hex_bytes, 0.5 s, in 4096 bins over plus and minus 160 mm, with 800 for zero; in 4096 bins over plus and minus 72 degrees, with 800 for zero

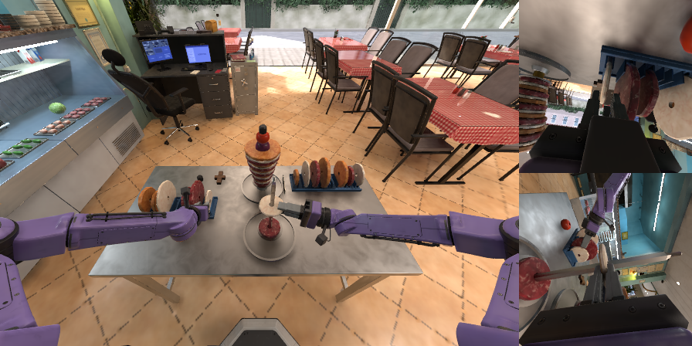R 74 500 335, -96 0 27, 0 -100 0, 9. L -235 607 418, -1 64 77, -100 0 -1, 23. Base. Head 0 45. Camera 720, 0 70 71, 100 0 0

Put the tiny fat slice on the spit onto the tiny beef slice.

80C3D67F4800800800EED800800800800800800C07800800800800800
